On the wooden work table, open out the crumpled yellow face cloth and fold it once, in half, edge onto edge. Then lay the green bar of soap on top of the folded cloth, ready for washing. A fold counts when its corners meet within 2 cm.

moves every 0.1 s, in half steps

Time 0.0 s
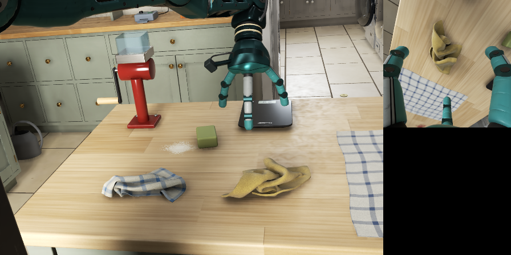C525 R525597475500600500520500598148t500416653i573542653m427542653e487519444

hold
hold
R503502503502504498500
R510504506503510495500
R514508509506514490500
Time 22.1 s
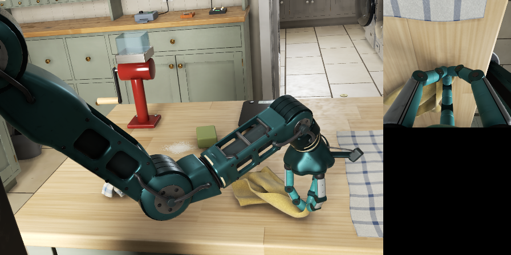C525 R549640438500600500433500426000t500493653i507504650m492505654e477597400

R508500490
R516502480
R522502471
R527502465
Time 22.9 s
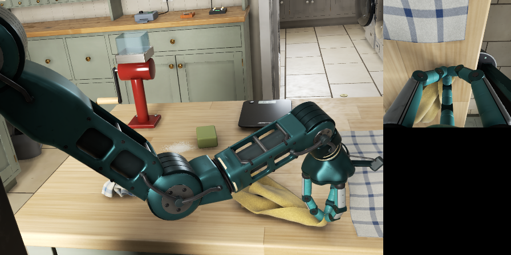C525 R556641429500600500433500426000t500493653i507504650m492505654e482595396

hold
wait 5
Rt500529479i470483473m538478464
R500496500t500510492i486492489m521488483
R500490500t500471503i524514505m484509501
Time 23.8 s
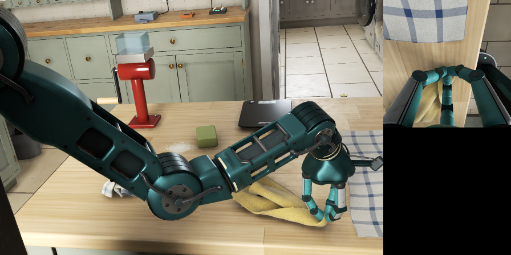C525 R556640429500600500433500426001t500492652i508504650m491505654e482595396

R500482502t500438501i550529504m451528500
R499464504t500438500i553531503m448530500
R498448509500496500500t500459496i541523497m456526496
R497444525500488500500i518510496m480512495
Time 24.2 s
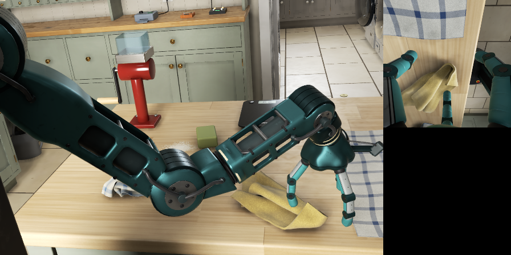C525 R555632431500600500435500424123t500428653i560535654m441534654e483594397

R497448544500480500500t500496499
R495454562500474500500
R495458573500470502500
R494460577500468502500
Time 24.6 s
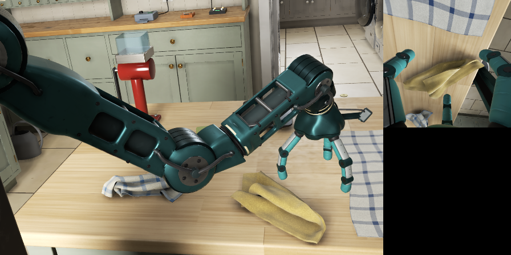C525 R555622445500600500452500413130t500426652i563537652m437537652e488587404

R494460577500468500500t500501500
R494460575500466500500
R493462573500468500500
R495468560500474500500
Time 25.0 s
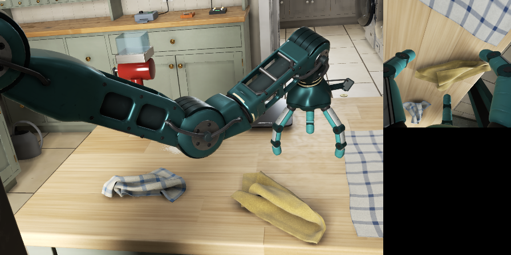C525 R553614461500600499474499403130t500427652i563537652m437537652e493577413

R496476546502480500500
R497486525502488500500
hold
hold
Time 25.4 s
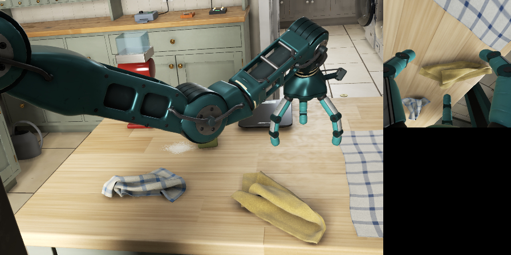C525 R553611466500600500481500402130t500427652i563537652m437537652e495572417

hold
R488512513502504491500
R473526528504506483500
R458538544507506476500
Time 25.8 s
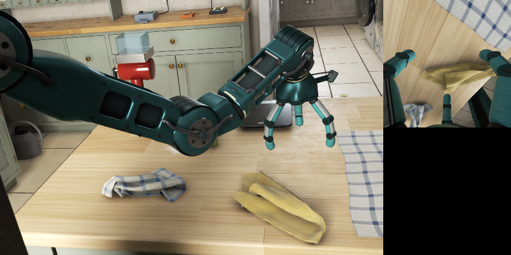C525 R550615470509600502479504402130t500427652i563537652m436537652e490578417

R448542552510506469500
R444546555509506467500
R448548554509508467500
R457552546508506472500
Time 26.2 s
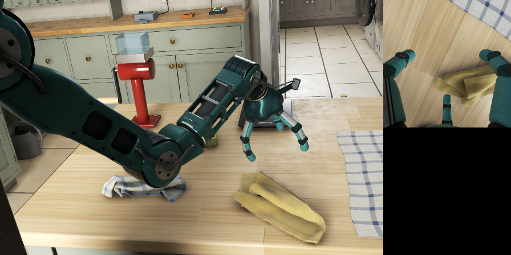C525 R539625482532594508476516404130t500427652i563537652m436537652e473593417

R466554534506504478500
R481552518504502489500
R493548508503500495500
R500534502
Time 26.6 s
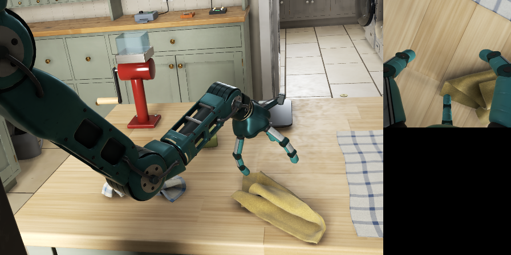C525 R536636486540591510476520405130t500427652i563537652m436537652e465598416

R500522500500500500500
R500510498
Rm500500501
Rm500500501
hold
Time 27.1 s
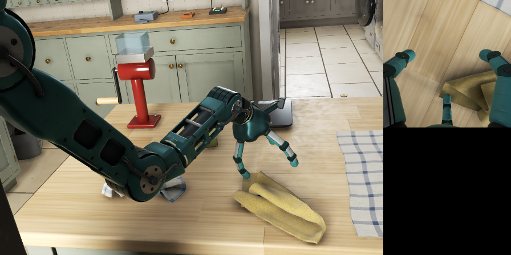C525 R536637486539591509476520405129t500427652i563537652m437536653e464598415

R498504502
R490504510
R478502521
R464502532m498501500
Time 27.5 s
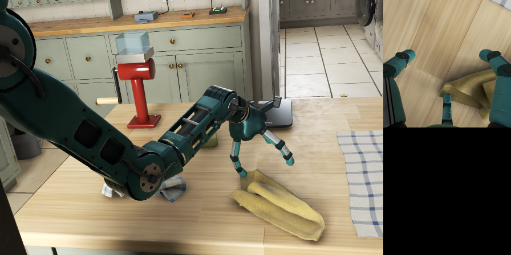C525 R533637488539592509476520405128t500427652i563537652m439535653e464598417

R455504540
R450504544m497502499
R452504543
R461504537m496502499
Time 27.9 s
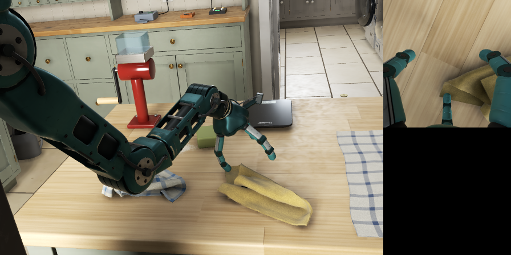C525 R523637497539591509476520405128t500427652i563537652m439535653e460597421

R469500527m496503499
R481486516m495503499
R495468505
R507452494501498504500m498501499
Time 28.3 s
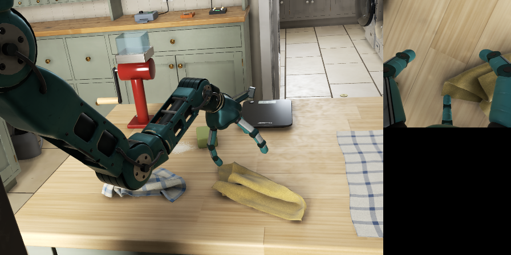C525 R520633500539592509476520405131t500427652i563537652m434538652e458597423

R517444482498496509500m502499500
R530448467493492516500
R543454454492488522500
R550458448491488526500
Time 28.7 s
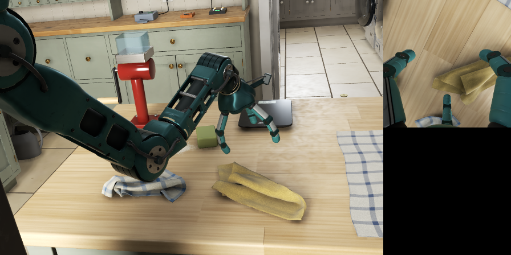C525 R527622492526596508481513403130t500427652i563537652m436537652e466593423

R552460446489488527500
R551462444487486527500
R548462447489486527500
R541466454492488522500
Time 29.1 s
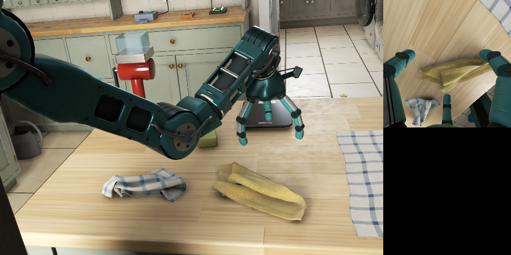C525 R537614480506600502489503401130t500427652i563537652m436537652e482582423

R532474467494492518500
R517486482
R503496495498498502500
R498500500
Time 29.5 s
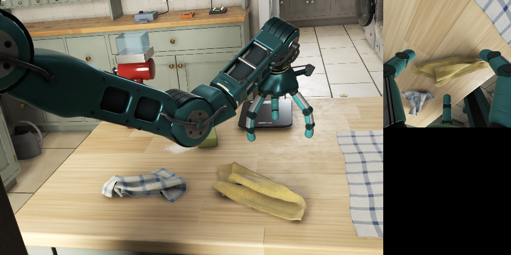C525 R540611476500600500493500400130t500427652i563537652m436537652e488576422

hold
R498500500t500502500i497498500m504498500
R494506501498502500500t500508500i492496500m508495500
R488512501496502501500t500511500i489494500m512493500
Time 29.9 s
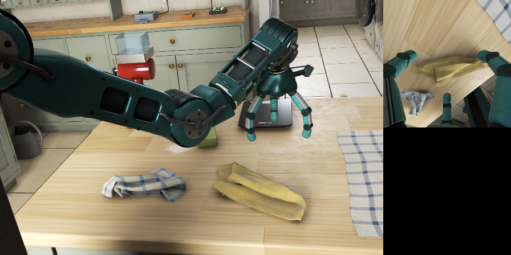C525 R539612476500600499492499400119t500432652i559534652m442534652e488576422

R480518502494502501500t500510500i489494500m512493500
R474522504494502501500t500506500i489494500m511493500
R472522504492504502500t500504500i489494500m511493500
R474522502492504500500t500505500i489494500m511494500
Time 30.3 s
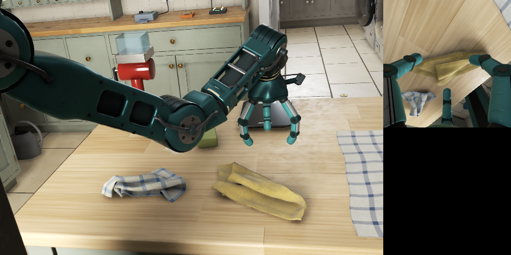C525 R534616477499600494490494401092t500441652i546526652m456526652e485579423

R474522502492502500500t500507500i489494500m511494500
R474524502492502502500t500509500i490494500m510494500
R474522504492504502500t500509500i490494500m510494500
R474524504492504502500t500511500i496498500m504498500
